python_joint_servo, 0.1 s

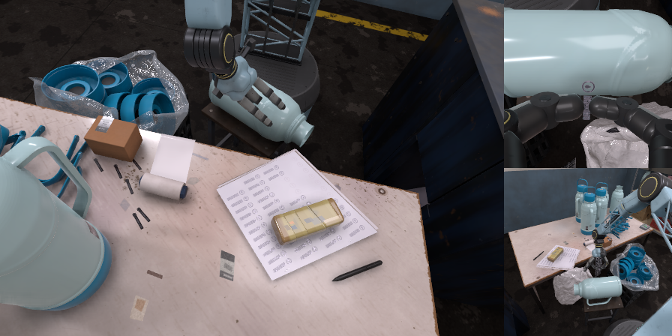R joints 22 61 20 93 -8 60 -63, 619 -34 645, -49 24 -84, 48 88 -2, 4, tips 0 -16 157, 30 116 163, 0 11 160, -30 115 165. Torso joints 405. Camera 1231 33 1237, -52 0 -85, -19 97 12
arm.servo_j([0.391, 1.066, 0.344, 1.630, -0.142, 1.042, -1.092])
arm.gripper.move(0.004)
arm.move_thumb(0.000, -0.016, 0.157)
arm.move_index(0.030, 0.116, 0.163)
arm.move_middle(0.000, 0.011, 0.160)
arm.move_ring(-0.030, 0.115, 0.165)
torso.move(0.405)

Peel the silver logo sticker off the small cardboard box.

arm.servo_j([0.384, 1.083, 0.353, 1.643, -0.148, 1.037, -1.110])
arm.gripper.move(0.002)
arm.move_middle(0.000, 0.010, 0.159)
arm.move_ring(-0.030, 0.120, 0.161)
